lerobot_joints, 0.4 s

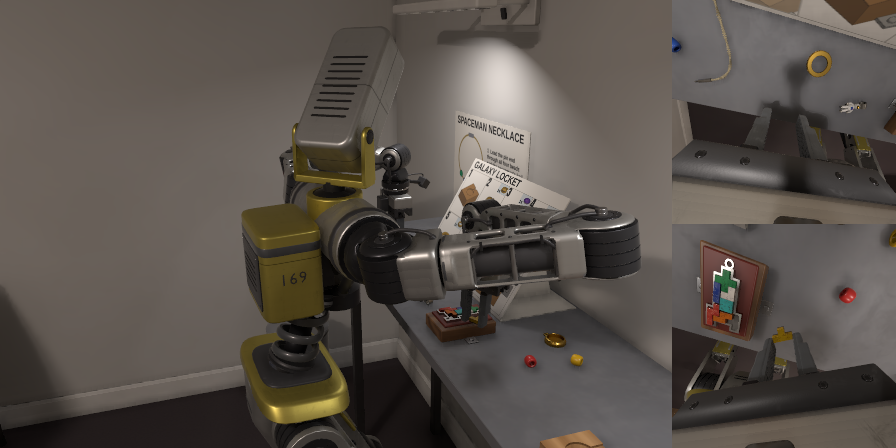R joints 103 37 -101 133 -84 79 68, 285 -93 79, -3 3 -100, 45 -89 -4, 26. L joints 81 82 -71 134 -84 98 47, 302 301 110, 0 0 -100, -9 -100 0, 35. Torso joints 379. Base. Camera -283 -956 636, 30 89 -33, 94 -33 -4
{"right_j1.pos": 102.6, "right_j2.pos": 36.7, "right_j3.pos": -101.2, "right_j4.pos": 133.1, "right_j5.pos": -83.6, "right_j6.pos": 78.8, "right_j7.pos": 68.3, "right_grip.pos": 23, "left_j1.pos": 80.7, "left_j2.pos": 81.6, "left_j3.pos": -71.5, "left_j4.pos": 133.8, "left_j5.pos": -84.5, "left_j6.pos": 97.7, "left_j7.pos": 47.2, "left_grip.pos": 32, "t1.pos": 378.7, "forward.pos": 0.0, "left.pos": 0.0, "turn_left.pos": 0.0}

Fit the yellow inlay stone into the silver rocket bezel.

{"right_j1.pos": 101.1, "right_j2.pos": 32.8, "right_j3.pos": -98.9, "right_j4.pos": 131.0, "right_j5.pos": -82.7, "right_j6.pos": 78.8, "right_j7.pos": 52.5, "right_grip.pos": 15, "left_j1.pos": 80.7, "left_j2.pos": 81.6, "left_j3.pos": -71.5, "left_j4.pos": 133.8, "left_j5.pos": -84.5, "left_j6.pos": 97.7, "left_j7.pos": 47.2, "left_grip.pos": 32, "t1.pos": 378.7, "forward.pos": -0.1, "left.pos": 0.0, "turn_left.pos": 0.0}
